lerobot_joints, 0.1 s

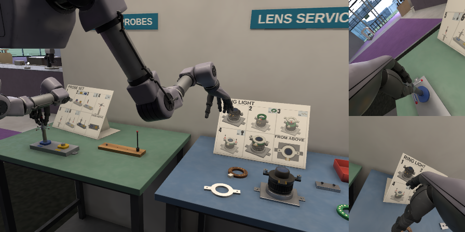R joints 18 18 88 4 -68 25, 584 -428 1120, 7 3 -100, 91 -41 5, 96, tips 15 -12 123, 26 105 124, 5 106 125, -16 106 122, -40 102 103. L joints 0 5 92 -32 -91 89, 393 410 1017, 0 0 -100, 0 -100 0, 9, tips 15 -35 125, 21 -56 125, 5 -61 125, -11 -40 66, -27 -37 59. Torso joints 716. Base. Camera -449 -623 1399, 90 34 -28, 36 -93 2
{"right_j1.pos": 18.1, "right_j2.pos": 18.1, "right_j3.pos": 87.9, "right_j4.pos": 4.2, "right_j5.pos": -68.3, "right_j6.pos": 25.4, "right_grip.pos": 100, "right_thumb_x.pos": 15.0, "right_thumb_y.pos": -12.0, "right_thumb_z.pos": 123.1, "right_index_x.pos": 25.9, "right_index_y.pos": 105.4, "right_index_z.pos": 124.4, "right_middle_x.pos": 5.0, "right_middle_y.pos": 106.3, "right_middle_z.pos": 125.3, "right_ring_x.pos": -16.1, "right_ring_y.pos": 106.2, "right_ring_z.pos": 121.7, "right_little_x.pos": -39.7, "right_little_y.pos": 102.0, "right_little_z.pos": 103.2, "left_j1.pos": -0.1, "left_j2.pos": 5.1, "left_j3.pos": 91.7, "left_j4.pos": -32.0, "left_j5.pos": -91.3, "left_j6.pos": 88.9, "left_grip.pos": 9, "left_thumb_x.pos": 14.8, "left_thumb_y.pos": -34.7, "left_thumb_z.pos": 124.6, "left_index_x.pos": 21.3, "left_index_y.pos": -56.5, "left_index_z.pos": 125.3, "left_middle_x.pos": 5.0, "left_middle_y.pos": -60.7, "left_middle_z.pos": 125.3, "left_ring_x.pos": -11.3, "left_ring_y.pos": -40.1, "left_ring_z.pos": 65.6, "left_little_x.pos": -27.0, "left_little_y.pos": -37.3, "left_little_z.pos": 59.2, "t1.pos": 715.6, "forward.pos": 0.0, "left.pos": 0.0, "turn_left.pos": 0.0}

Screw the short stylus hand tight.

{"right_j1.pos": 18.0, "right_j2.pos": 18.1, "right_j3.pos": 87.9, "right_j4.pos": 4.2, "right_j5.pos": -68.4, "right_j6.pos": 25.4, "right_grip.pos": 100, "right_thumb_x.pos": 15.0, "right_thumb_y.pos": -12.0, "right_thumb_z.pos": 123.1, "right_index_x.pos": 25.9, "right_index_y.pos": 105.4, "right_index_z.pos": 124.4, "right_middle_x.pos": 5.0, "right_middle_y.pos": 106.3, "right_middle_z.pos": 125.3, "right_ring_x.pos": -16.1, "right_ring_y.pos": 106.2, "right_ring_z.pos": 121.8, "right_little_x.pos": -39.7, "right_little_y.pos": 102.0, "right_little_z.pos": 103.2, "left_j1.pos": -2.0, "left_j2.pos": 5.7, "left_j3.pos": 93.5, "left_j4.pos": -31.3, "left_j5.pos": -87.9, "left_j6.pos": 84.5, "left_grip.pos": 0, "left_thumb_x.pos": 15.8, "left_thumb_y.pos": -47.7, "left_thumb_z.pos": 120.1, "left_index_x.pos": 21.3, "left_index_y.pos": -52.4, "left_index_z.pos": 123.3, "left_middle_x.pos": 5.0, "left_middle_y.pos": -55.1, "left_middle_z.pos": 123.1, "left_ring_x.pos": -11.3, "left_ring_y.pos": -40.1, "left_ring_z.pos": 63.2, "left_little_x.pos": -27.0, "left_little_y.pos": -37.8, "left_little_z.pos": 56.7, "t1.pos": 715.6, "forward.pos": 0.0, "left.pos": -0.2, "turn_left.pos": 0.0}
